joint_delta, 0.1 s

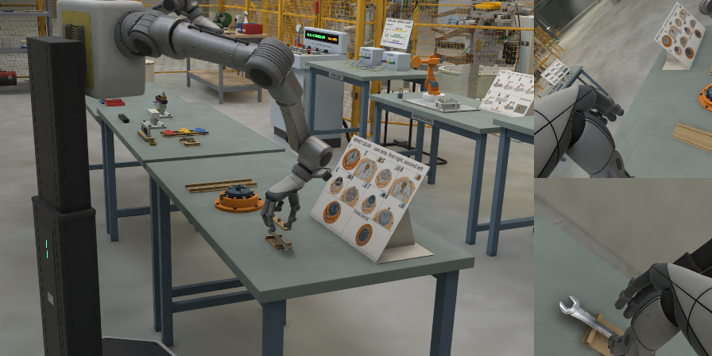R joints 41 79 -88 97 106 -71 -147, 325 -534 65, -1 2 -100, -96 29 2, 34, tips 14 25 134, 26 77 136, 6 73 136, -11 43 71. L joints 49 64 -26 128 82 -79 17, 568 210 467, 0 0 -100, -64 77 0, 104, tips 9 10 133, 25 -112 135, 6 -113 135, -11 -113 131. Torso joints 940. Base. Camera -840 -1970 743, 59 76 -28, 79 -61 2

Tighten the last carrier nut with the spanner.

R506502496499510496498491t500504501i500494500m500498500r500500499 L502500501499502499500500 T499 B500500500
